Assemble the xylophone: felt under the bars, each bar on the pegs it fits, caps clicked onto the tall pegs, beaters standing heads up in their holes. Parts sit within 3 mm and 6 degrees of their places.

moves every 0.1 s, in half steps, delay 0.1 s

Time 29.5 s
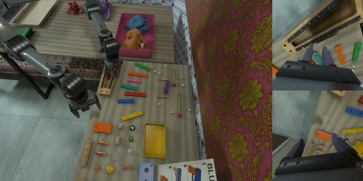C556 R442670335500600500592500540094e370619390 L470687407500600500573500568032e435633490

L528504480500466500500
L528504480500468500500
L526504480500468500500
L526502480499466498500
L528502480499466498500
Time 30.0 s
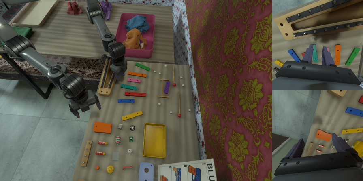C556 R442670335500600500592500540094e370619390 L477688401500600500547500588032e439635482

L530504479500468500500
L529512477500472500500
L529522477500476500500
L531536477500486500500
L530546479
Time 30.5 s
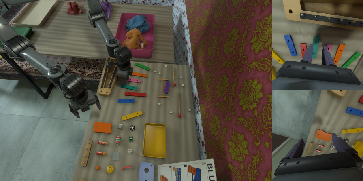C556 R442670335500600500592500540094e370619390 L486694395500600500525500597032e442636473

L519540486
L507528494
L501514498
hold
hold
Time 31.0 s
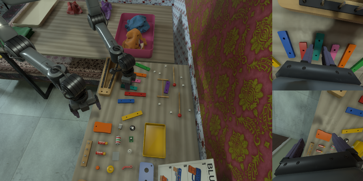C556 R442670335500600500592500540094e370619390 L488700393500600500525500597032e442636469

hold
L501504502
L501508502
L500508500500498500500
L500506500
L500504500
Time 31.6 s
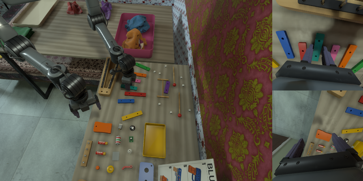C556 R442670335500600500592500540094e370619390 L488702393500600500524500597032e442636469

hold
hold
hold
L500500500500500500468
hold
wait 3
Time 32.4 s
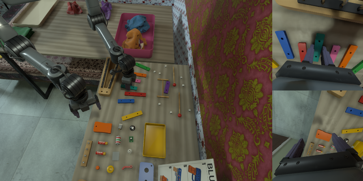C556 R442670335500600500592500540094e370619390 L488702393500600500524500597024e442636469

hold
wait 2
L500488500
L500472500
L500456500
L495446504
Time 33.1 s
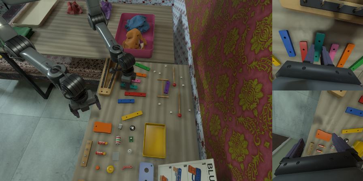C556 R442670335500600500592500540094e370619390 L488696393500600500524500597024e443636470

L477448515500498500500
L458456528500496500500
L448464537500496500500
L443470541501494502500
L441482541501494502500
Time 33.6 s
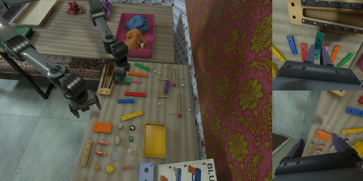C556 R442670335500600500592500540094e370619390 L477684401500600499521501598007e442635483

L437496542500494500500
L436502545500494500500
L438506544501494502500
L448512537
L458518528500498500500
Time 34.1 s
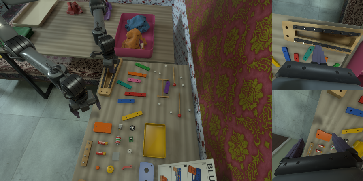C556 R442670335500600500592500540094e370619390 L460685412500600499516501599000e441631500

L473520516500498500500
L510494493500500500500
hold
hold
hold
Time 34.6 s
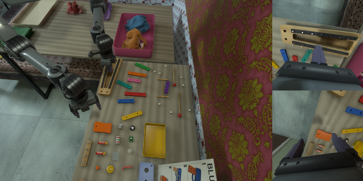C556 R443670335500600500592500540094e370619390 L460685412500600499515501599000e441631500

hold
L509500495500506500514
L519502486500510500519
L530504479500516500500
L538504473500522500533
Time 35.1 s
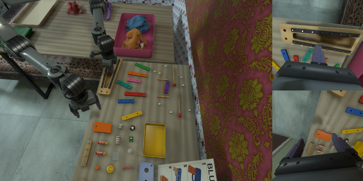C556 R442670335500600500592500540094e370619390 L463686410500600499523501597005e439632497

L545504467500524500500
L550506463500526500500
L551506465502528499500
L547510468502526499500
L537524475500518500500
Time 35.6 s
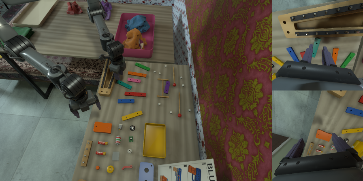C556 R442670335500600500592500540094e370619390 L477688401500600500546500589033e440635483

L522540483500510500500
L512546492
L508542498
L503532497
L501520498
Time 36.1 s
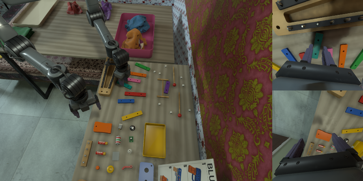C556 R442670335500600500592500540094e370619390 L481699399500600501550500587033e439636477

L502508499
hold
L500500500
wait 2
L500502500
L502504499498500499500
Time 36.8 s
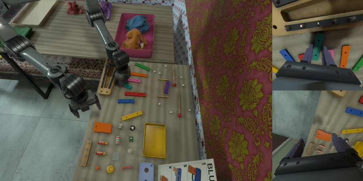C556 R442670335500600500592500540094e370619390 L481700398500600500550500587033e439636477

L501508498
L499510498
L499510496
L499510498
L500508500
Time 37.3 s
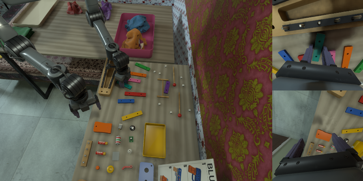C556 R442670335500600500592500540094e370619390 L481703398500600499550500587033e438636477

L501504502
hold
hold
hold
L500500500500500500467
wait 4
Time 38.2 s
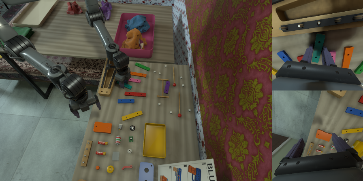C556 R442670335500600500592500540094e370619390 L481703398500600499550500587025e438636477

hold
hold
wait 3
L500490500
L500478500
L500462500
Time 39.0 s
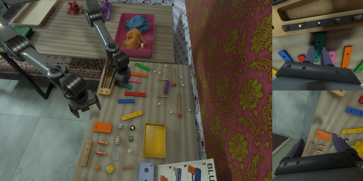C556 R442670335500600500592500540094e370619390 L481701398500600499550501587024e438636477

L500448500
L495440504500498500500
L488442508500496500500
L472460520501488502500
L457478531501480502500
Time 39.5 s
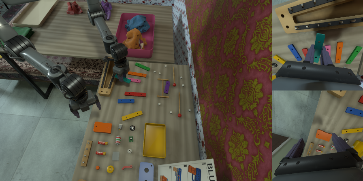C556 R443670335500600500592500540094e370619390 L478686400500600499546501589024e440635482

L446492538502474499500
L442500539502472499500
L444502538500472500500
L446502538499474502500
L455508533501480502500
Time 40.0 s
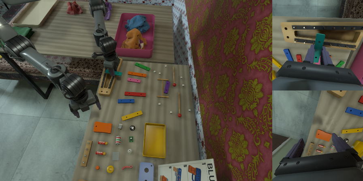C556 R442670335500600500592500540094e370619390 L462686411500600499522501598024e441631498

L465516524500486500500
L478518512
L487516506
L494510502
hold
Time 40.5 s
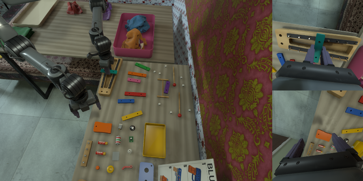C556 R442670335500600500592500540094e370619390 L456690414500600499516500599024e440630502

hold
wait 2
L502500499500498500500
L502502501
L502506499
L500508500
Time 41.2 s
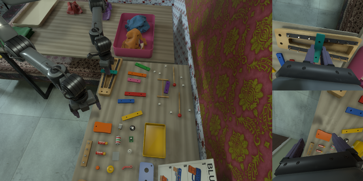C556 R442670335500600500592500540094e370619390 L457690414500600499515501599024e440630502

L500508500
L501510502
L500510500
L500510500
L500510500
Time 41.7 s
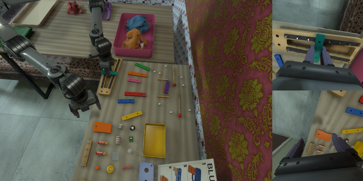C556 R442670335500600500592500540094e370619390 L457693414500600499515500599024e438630501

L500508500
L500506500
hold
hold
L500500500
hold
hold
L500500500500500500514
L500500500500500500508
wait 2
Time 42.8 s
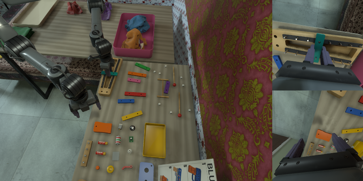C556 R442670335500600500592500540094e370619390 L457694414500600499515500599024e438630501

hold
hold
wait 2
L500486500
L502472499
L509462493
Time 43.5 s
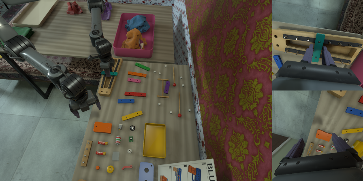C556 R442670335500600500592500540094e370619390 L457692414500600499515501599032e439630502

L520460482
L540476464500498500500
L558496449502496499500
L565504443
L567504442500498500500
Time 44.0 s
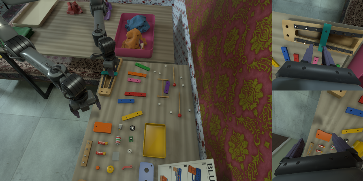C556 R442670335500600500592500540094e370619390 L467686406501600500513500599032e442634489

L567506444500496500500
L567506444500496500500
L569504443
L567504442498498501500
L562514447
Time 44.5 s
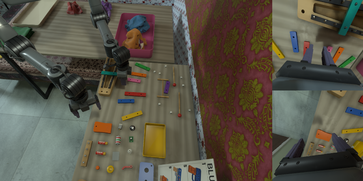C556 R442670335500600500592500540094e370619390 L486688390500600500511500599032e447636467

L556526453499498498500
L542538465
L529546477
L514542490
L505528496
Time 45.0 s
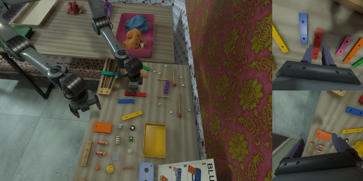C556 R442670335500600500592500540094e370619390 L498697380500600500510500600032e450634455

L500514500
hold
hold
hold
hold
L500504500500498500500
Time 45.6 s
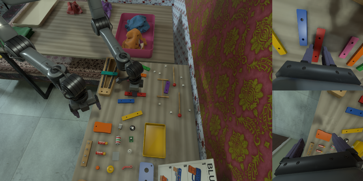C556 R442670335500600500592500540094e370619390 L498700380500600500510500600032e450634455

L502506499
L499508498
L499510498
L500510500
L500508500
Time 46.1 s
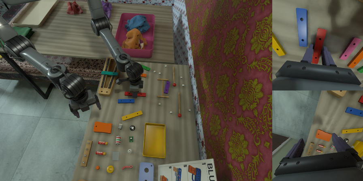C556 R442670335500600500592500540094e370619390 L498702380500600500509500600032e450634454

L500506500
hold
hold
hold
L500500500500500500468
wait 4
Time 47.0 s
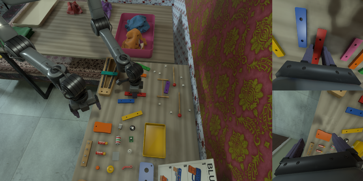C556 R442670335500600500592500540094e370619390 L498703380500600500509500600026e450634454

hold
hold
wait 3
Le494498487
hold
Le493496481
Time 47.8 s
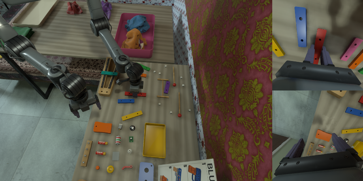C556 R442670335500600500592500540094e370619390 L498703379500600499509501600024e449634452

L501500502
L500492500
L502480501
L500464500
L499452502
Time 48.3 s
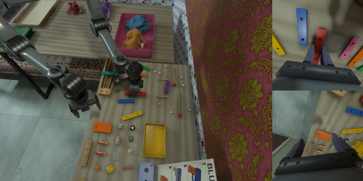C556 R442670335500600500592500540094e370619390 L498699380501600500509500600024e450634452

L492456515
L484468531
L475480546
L469488554500502500500
L469490559
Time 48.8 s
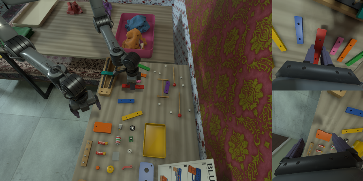C556 R442670335500600500592500540094e370619390 L493690389501600499509500600024e450636465

L469490559501502502500
L469490559
L469490559500502500500e495496564
L469490559
L470492558
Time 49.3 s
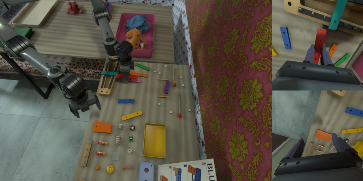C556 R442670335500600500592500540094e370619390 L484687405501600499511501599024e447635483

L470492558
L468492557502502499500
L470494558
L471498560501502502500
L469500559
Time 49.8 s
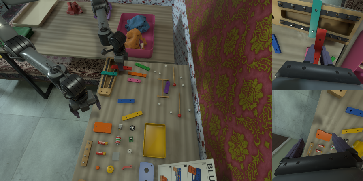C556 R443670335500600500592500540094e370619390 L476685422500600500512500599024e442631500

L467500559500502500500
L471500560
L469500560
L469502559500502500500
L468504557
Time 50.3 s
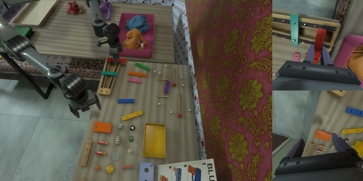C556 R442670335500600500592500540094e370619390 L467685438500600499514501599024e428623514

L472510549
L481516536
L487518520
L493516510e467498480
L500510506
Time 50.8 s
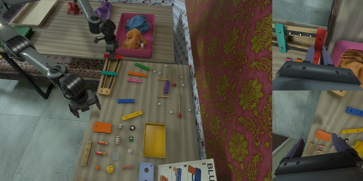C556 R442670335500600500592500540094e370619390 L462689447500600499514501599024e410617512

hold
hold
hold
hold
L499500498500502500500
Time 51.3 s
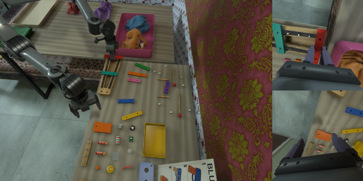C556 R442670335500600500592500540094e370619390 L462690447500600499514501599024e409618511

L500502500
L500504500
hold
L500502500
hold
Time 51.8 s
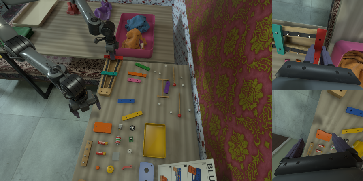C556 R442670335500600500592500540094e370619390 L462690447501600500516500599024e408618511

L497500497
L500500500500498500500
hold
hold
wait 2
L499496498
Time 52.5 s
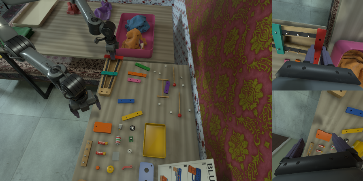C556 R442670335500600500592500540094e370619390 L462690447501600500516500599024e408618511

L499492498
L500490500
L499490498
hold
hold
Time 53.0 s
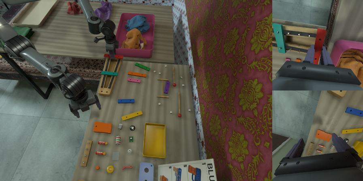C556 R442670335500600500592500540094e370619390 L462688447501600500516500599024e414618515

hold
hold
L499500498 B499501500
L500500492 B497502500
L499500490 B495502500
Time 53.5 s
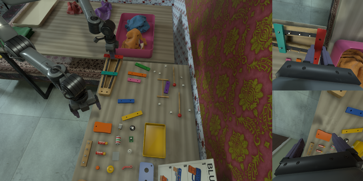C556 R442670336500600500592500540094e370619391 L462688447501600500515500599024e416618516

L499498488 B494503500
L497500482 B492505500
L498500478 B491506500
L497498476 B489506500
L496500472 B488506500
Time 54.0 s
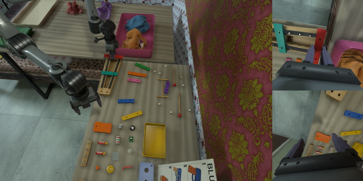C556 R443670341500600500592500540094e371619396 L462688447501600500515500599024e428621522

L496500472 B488507500
L496500470 B487508500
L497498468 B487508500
L496498470 B487507500
L496500470 B487507500
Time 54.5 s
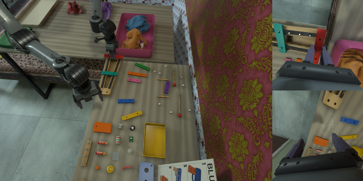C556 R444670349500600500592500540094e372619405 L462688447501600500515500599024e441625527

L496500470 B488507500
L497500474 B489507500
L497500476 B490506500
L497500480 B491505500
L498498484 B492504500
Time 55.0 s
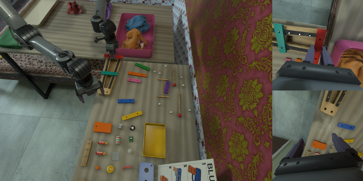C556 R445670356500600500592500540094e373619412 L462688447501600500515500599024e448627529

L498498486 B494503500
L499500490 B496502500
hold
hold
L499500498
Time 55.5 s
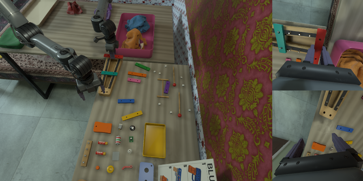C556 R445670359500600500592500540094e373619414 L462688447501600500515500599024e450628530

hold
hold
hold
hold
L500502500
L501504502
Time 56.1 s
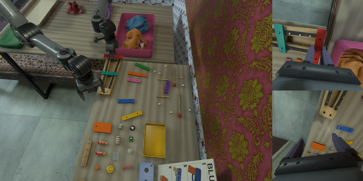C556 R445670359500600500592500540094e373619414 L462688447501600500515500599024e449628529

L499506502
L499508502501498502500
L500510500
L499510498500500500500
L500510500
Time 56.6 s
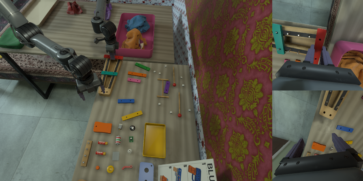C556 R445670359500600500592500540094e373619414 L462691447500600500515500599024e445629529

L500510500
L500512500
L500510500
L500508500
L500508500
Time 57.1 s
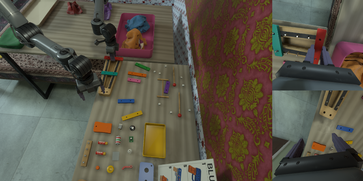C556 R445670359500600500592500540094e373619414 L462693447500600500515500599024e441629528

L500506500
hold
hold
L500500500500500500514
L500500500500500500509
hold
